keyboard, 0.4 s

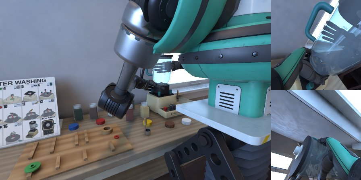R 179 48 887, -68 -5 -73, -73 17 66, 96, tips -22 -13 111, 22 111 122, 4 112 122, -13 112 118, -31 106 101. L 160 193 864, 92 37 13, 15 -3 -99, 96, tips 14 8 124, 20 -107 124, 5 -104 126, -13 -103 122, -35 -118 92. Base. Camera 343, -1 24 97, 100 3 0

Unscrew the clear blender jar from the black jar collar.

R> a1 f4 x1 L> d1 f4 x13
